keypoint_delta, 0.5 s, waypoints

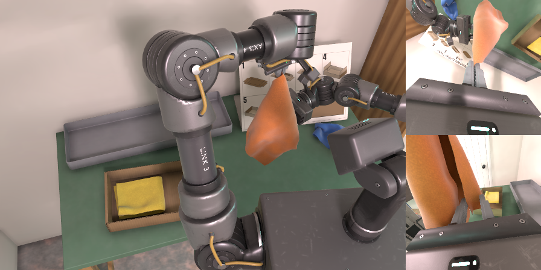R 181 917 760, -86 7 -50, -50 0 86, 28. L 180 691 735, 7 91 40, -91 22 -35, 2. Base. Camera 1203, -2 79 61, 100 2 0

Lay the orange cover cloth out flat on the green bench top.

R501509495495500508505500492 L500500500496501498504499502
